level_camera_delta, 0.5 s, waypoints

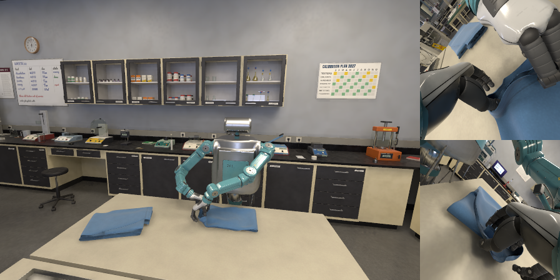R -32 730 1281, 29 96 -7, 93 -30 -22, 34, tips 15 22 124, 21 71 125, 4 72 125. L -54 735 1171, 12 99 0, 99 -12 -1, 34, tips 15 -22 125, 21 -71 125, 4 -71 125. Base. Camera 778, 0 18 98, 100 -1 0

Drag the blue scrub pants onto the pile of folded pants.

R477494506500500500499t500501500i500500500m500500500 L476494506499500514500i500500500m500499500 B500500500
